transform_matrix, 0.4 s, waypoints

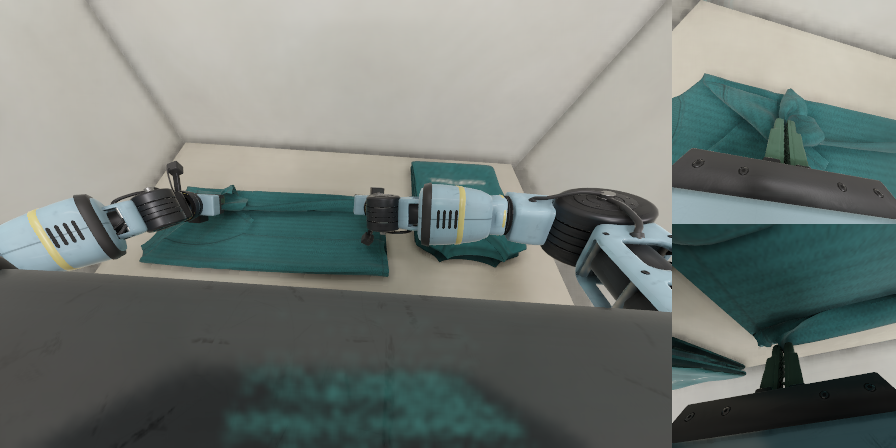R 560 -74 845, 70 0 -71, 0 100 0, 4. L 516 366 868, 69 1 -72, 1 -100 0, 3. Base. Camera 140 5 1374, 53 4 -85, 7 -100 0
right matrix: -0.711 -0.004 0.703 0.560 -0.001 1.000 0.005 -0.074 -0.703 0.003 -0.711 0.845; gripper: 0.004
left matrix: 0.719 0.007 0.695 0.516 0.002 -1.000 0.007 0.366 0.695 -0.004 -0.719 0.868; gripper: 0.003
base: 0.000 0.000 0.000

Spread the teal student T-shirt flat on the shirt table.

right matrix: -0.709 -0.003 0.705 0.552 0.000 1.000 0.004 -0.074 -0.705 0.003 -0.709 0.832; gripper: 0.001
left matrix: 0.720 0.007 0.694 0.501 0.002 -1.000 0.008 0.366 0.694 -0.004 -0.720 0.845; gripper: 0.000
